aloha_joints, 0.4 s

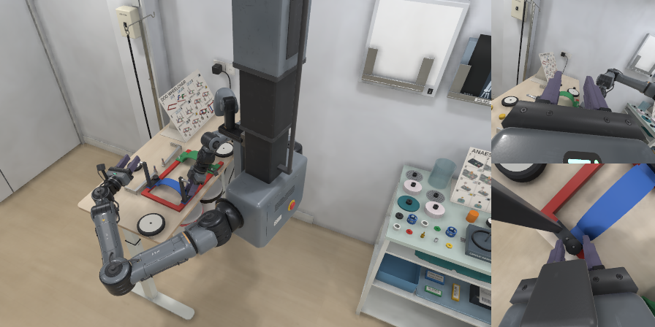R joints 84 38 -91 115 -58 -12 97, 465 -28 936, 21 45 -87, 91 -42 0, 37. L joints 72 71 -72 106 3 39 -81, 550 184 1241, 29 -95 13, -95 -27 16, 43. Torso joints 389. Base. Camera -538 811 2228, 46 -60 -66, -79 -61 -1
[1.261, 1.244, -1.265, 1.857, 0.058, 0.678, -1.415, 0.46, 1.459, 0.659, -1.585, 2.001, -1.011, -0.206, 1.691, 0.40, 0.389, 0.000, 0.000, 0.000]

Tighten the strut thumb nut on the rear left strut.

[1.258, 1.244, -1.267, 1.856, 0.061, 0.680, -1.418, 0.46, 1.536, 0.552, -1.661, 1.702, -1.076, 0.305, 0.868, 0.39, 0.391, 0.000, 0.000, 0.000]
